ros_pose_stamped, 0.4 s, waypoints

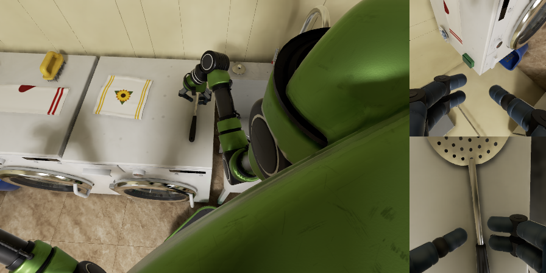R 502 -371 346, 1 0 -100, -74 -67 -1, 21, tips 0 -20 130, 12 19 130, -12 18 130. L 614 360 522, 85 10 -52, -49 49 -72, 27, tips 0 23 146, 12 -22 147, -12 -22 147. Camera 80 -42 1084, 33 -30 -90, -67 -74 0
right_pose: {position: {x: 0.5018, y: -0.3708, z: 0.3457}, orientation: {x: -0.915, y: 0.403, z: -0.002, w: 0.002}}
right_gripper: {position: 0.0212}
right_thumb: {thumb_x: 0.0000, thumb_y: -0.0198, thumb_z: 0.1300}
right_index: {index_x: 0.0115, index_y: 0.0186, index_z: 0.1304}
right_middle: {middle_x: -0.0115, middle_y: 0.0184, middle_z: 0.1303}
left_pose: {position: {x: 0.6140, y: 0.3597, z: 0.5217}, orientation: {x: -0.461, y: 0.739, z: -0.210, w: 0.445}}
left_gripper: {position: 0.0272}
left_thumb: {thumb_x: 0.0000, thumb_y: 0.0226, thumb_z: 0.1455}
left_index: {index_x: 0.0115, index_y: -0.0217, index_z: 0.1469}
left_middle: {middle_x: -0.0115, middle_y: -0.0217, middle_z: 0.1469}

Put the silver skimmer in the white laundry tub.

right_pose: {position: {x: 0.5121, y: -0.3800, z: 0.2975}, orientation: {x: -0.915, y: 0.403, z: -0.002, w: 0.002}}
right_gripper: {position: 0.0208}
right_thumb: {thumb_x: 0.0000, thumb_y: -0.0197, thumb_z: 0.1300}
right_index: {index_x: 0.0115, index_y: 0.0182, index_z: 0.1300}
right_middle: {middle_x: -0.0115, middle_y: 0.0180, middle_z: 0.1299}
left_pose: {position: {x: 0.6141, y: 0.3597, z: 0.5216}, orientation: {x: -0.460, y: 0.739, z: -0.210, w: 0.445}}
left_gripper: {position: 0.0274}
left_thumb: {thumb_x: 0.0000, thumb_y: 0.0228, thumb_z: 0.1456}
left_index: {index_x: 0.0115, index_y: -0.0216, index_z: 0.1469}
left_middle: {middle_x: -0.0115, middle_y: -0.0216, middle_z: 0.1469}
